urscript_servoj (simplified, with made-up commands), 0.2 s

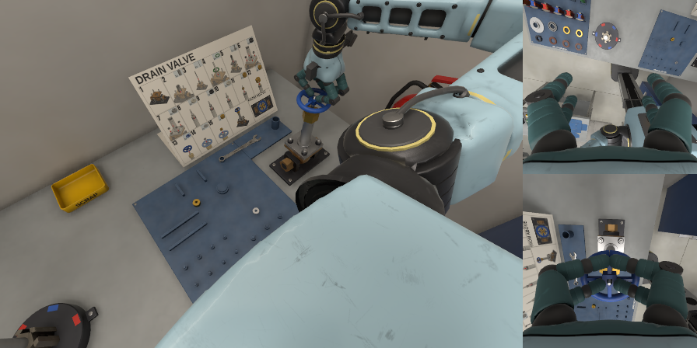R joints 64 119 -71 122 -91 81 16, 278 -531 256, -1 -16 -99, -99 17 -2, 0, tips 19 -7 109, 19 6 108, -19 12 109, -19 -13 109. L joints 157 42 -121 86 -44 112 -50, 394 239 580, 0 0 -100, 0 -100 0, 100, tips 19 58 131, 19 -58 131, -19 -58 131, -19 58 131. Torso joints 840. Base. Head -52 58. Camera 95 -56 668, 33 -42 -85, -79 -61 0
right: servoj([1.1123, 2.0714, -1.2472, 2.1237, -1.5892, 1.4084, 0.2732])
right: rq_move(255)
right: set_thumb([0.019, -0.007, 0.109])
right: set_index([0.019, 0.006, 0.108])
right: set_middle([-0.019, 0.012, 0.109])
right: set_ring([-0.019, -0.013, 0.109])
left: servoj([2.7451, 0.7288, -2.1108, 1.5017, -0.7720, 1.9559, -0.8764])
left: rq_move(27)
left: set_thumb([0.019, 0.058, 0.131])
left: set_index([0.019, -0.058, 0.131])
left: set_middle([-0.019, -0.058, 0.131])
left: set_ring([-0.019, 0.058, 0.131])
set_torso([0.840])
set_base([0.000, 0.000, 0.0000])
set_head([-0.9103, 1.0098])

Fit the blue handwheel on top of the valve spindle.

right: servoj([1.1064, 2.0722, -1.2627, 2.1267, -1.5985, 1.3886, 0.2768])
right: set_thumb([0.019, -0.006, 0.108])
right: set_index([0.019, 0.005, 0.107])
right: set_middle([-0.019, 0.010, 0.107])
right: set_ring([-0.019, -0.011, 0.107])
left: rq_move(28)
set_base([0.000, 0.000, 0.0001])
